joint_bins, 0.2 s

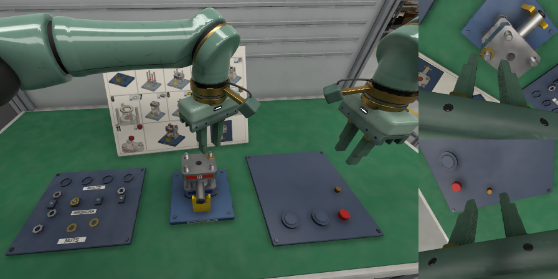R joints 125 59 -105 110 -113 111 -81, 469 -295 142, 0 0 -100, 100 8 0, 30. L joints 117 10 -98 85 -107 105 -105, 499 -2 138, 0 0 -100, -57 82 0, 27. Torso joints 260. Base. Camera 183 0 434, 75 0 -67, 0 -100 0

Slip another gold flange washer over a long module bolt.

128 128 128 128 128 128 128 69 133 135 129 137 130 131 128 62 128 128 128 128
